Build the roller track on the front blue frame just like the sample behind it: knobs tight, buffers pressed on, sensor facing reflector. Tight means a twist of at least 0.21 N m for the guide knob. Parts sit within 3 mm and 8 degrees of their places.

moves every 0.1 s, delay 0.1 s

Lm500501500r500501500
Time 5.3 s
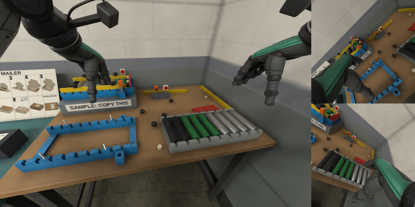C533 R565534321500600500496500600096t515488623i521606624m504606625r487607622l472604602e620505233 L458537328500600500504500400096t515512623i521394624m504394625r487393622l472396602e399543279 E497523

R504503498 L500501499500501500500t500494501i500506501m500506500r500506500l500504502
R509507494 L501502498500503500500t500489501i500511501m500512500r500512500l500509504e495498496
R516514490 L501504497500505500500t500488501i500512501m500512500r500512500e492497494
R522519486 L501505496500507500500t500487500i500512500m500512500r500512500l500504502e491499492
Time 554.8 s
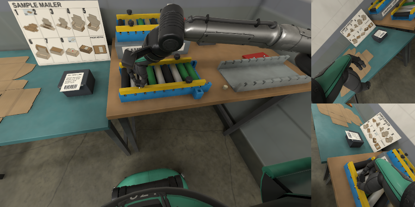C554 R485573328500600500423500564013t516526624i516565625m507545562r490543556l478542551e589526302 L352546257500600501498501400046t515484624i524422626m507423625r490460566l478461559e385553183 E490545

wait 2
R500500500
hold
R500501500
hold
R500501500
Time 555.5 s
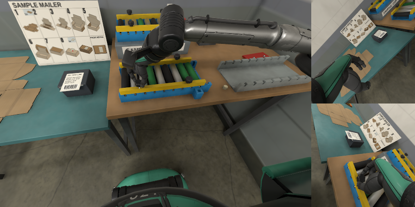C554 R485573328500600500423500564013t516526624i516565625m507545562r490543556l478542551e589526302 L353546257500600501498501400046t515484624i524422626m507423625r490460566l478461559e385553183 E490545

R500501499
R500502499
hold
R501501500
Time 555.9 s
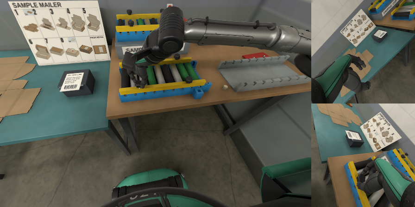C554 R485574327500600500423500564013t516526624i516565625m507545562r490543556l478542551e589526302 L352546257500600501498501400046t515484624i524422626m507423625r490460566l478461559e385553183 E490545

hold
R500501500
hold
R500501500t500518495
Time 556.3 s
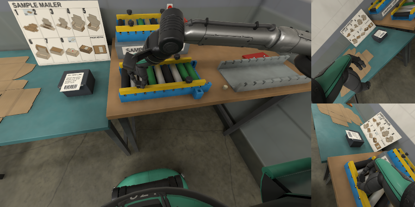C554 R486575327500600500423500564013t516526624i516565625m507545562r490543556l478542551e589527302 L352546257500600501498501400046t515484624i524422626m507423625r490460566l478461559e385553183 E490545

R500501499
hold
hold
Rt501508498i501492498m500500501
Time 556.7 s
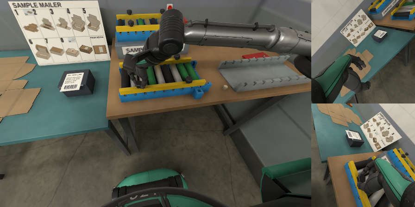C554 R485575327500600500424500564014t515526624i515565625m507545563r490543556l478542551e589527302 L352546257500600501498501400046t515484624i524422626m507423625r490460566l478461559e385553183 E490545

Rt500499500i500501500m500500502r500499501l500500501
Rt500495500i501505500r500499502l500499502
Rt496496500i505503500m500500503r500499503
Rt489500500i510500500l501499502
Rt485505500i514495500m500500502r500500502l501500502
Rt486508500i513492500m500500502
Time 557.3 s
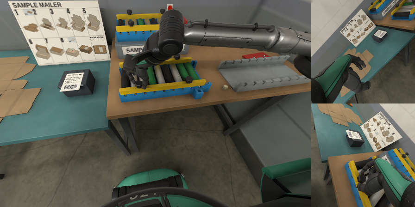C554 R486575327500600500423500564019t511523624i521569626m507545566r490542558l478541553e589527302 L353546257500600501498501400046t515484624i524422626m507423625r490460566l478461559e385553183 E490545

Rt493509500i506492500r500500501
Rt502510500i499491499r500500501l500500501
Rt508511499i494490497
Rt510507500i494492498m500500501r500500501
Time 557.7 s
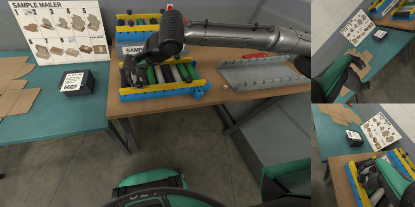C554 R486575327500600500423500564005t498532625i532559626m507545568r490542560l479541555e589527302 L352546257500600501498501400046t515484624i524422626m507423625r490460566l478461559e385553183 E490545

hold
Rt510506500i495494498
Rt511506499i494494497l500500501
Rt512506498i493495497
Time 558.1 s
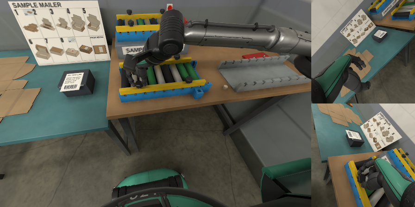C554 R486575327500600500423500564006t501531625i529559626m507545569r490542561l478541555e589527302 L352546257500600501498501400046t515484624i524422626m507423625r490460566l478461559e385553183 E490545

Rt512507498i492494497
Rt512508497i492493497
Rt511509497i493492497
Rt510511497
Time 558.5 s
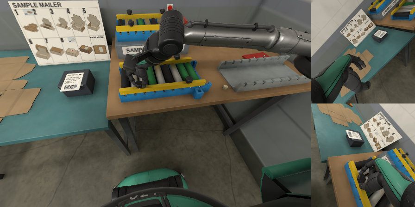C554 R485575327500600500423500564013t508527625i521564626m507545569r490542561l478541556e589527302 L353546257500600501498501400046t515484624i524422626m507423625r490460566l478461559e385553183 E490545

Rt506501500i497500500
Rt504498500i499502500
Rt502496500i499504500
Rt499497500i501503500m500500501
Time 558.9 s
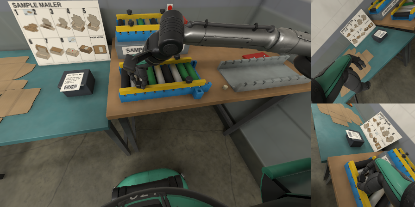C554 R485575327500600500423500564016t516525625i515567626m507545569r490542561l478541556e589527302 L352546257500600501498501400046t515484624i524422626m507423625r490460566l478461559e385553183 E490545

Rt491499500i507501500r500500501
Rt485504500i514496500
Rt484508500i516492500
Rt489509499i510491499
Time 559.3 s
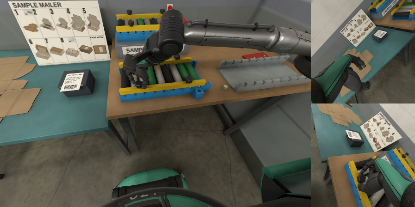C554 R485575327500600500423500564019t508523625i522569626m507545569r490542562l478541556e589527302 L353546257500600501498501400046t515484624i524422626m507423625r490460566l478461559e385553183 E490545

Rt498509500i502491499
Rt505510499i495490498
Rt509510499i494490497
Rt510507500i495493498
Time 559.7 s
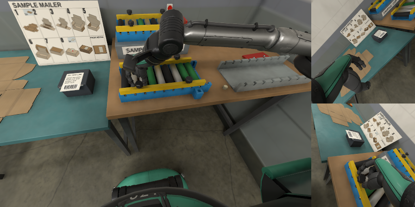C554 R486575327500600500423500564004t499532625i531558625m507545570r490542562l478541556e589527302 L352546257500600501498501400046t515484624i524422626m507423625r490460566l478461559e385553183 E490545

Ri495494498
Rt510506499i494495497
Rt511506498i493495497
Rt512506498i492494497
